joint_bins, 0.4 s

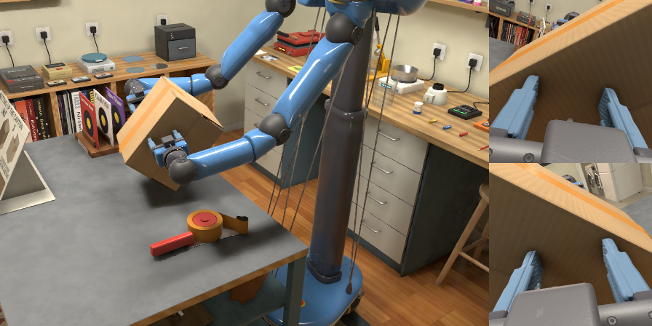R joints 13 34 56 88 -102 -79, 622 -114 255, 1 100 -3, 98 -2 -20, 70. L joints 13 37 52 88 -104 -81, 625 117 255, -2 -100 -3, -98 2 20, 70. Torso joints 770. Base. Camera 950 1481 931, -35 -80 -48, -92 39 3

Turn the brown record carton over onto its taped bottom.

129 120 110 171 145 166 189 126 118 115 172 148 169 189 128 128 128 128
